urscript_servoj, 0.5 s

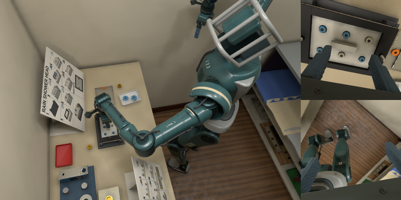R joints 13 143 12 138 146 -70 37, 249 -251 348, 0 0 -100, 0 -100 0, 110. L joints 78 63 -90 88 85 -78 67, 482 383 94, 1 0 -100, 66 -75 1, 64. Torso joints 460. Base. Camera 90 778 1195, 19 -48 -85, -89 -46 6
servoj([0.2315, 2.4872, 0.2113, 2.4068, 2.5425, -1.2248, 0.6414]) # right
rq_move(0) # right
servoj([1.3601, 1.0919, -1.5740, 1.5380, 1.4775, -1.3678, 1.1756]) # left
rq_move(106) # left
set_torso([0.460])
set_base([0.000, 0.000, 0.0000])

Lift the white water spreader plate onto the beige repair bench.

servoj([1.3426, 1.1259, -1.5747, 1.5528, 1.4737, -1.3494, 1.1571]) # left
set_base([0.000, 0.000, 0.0001])
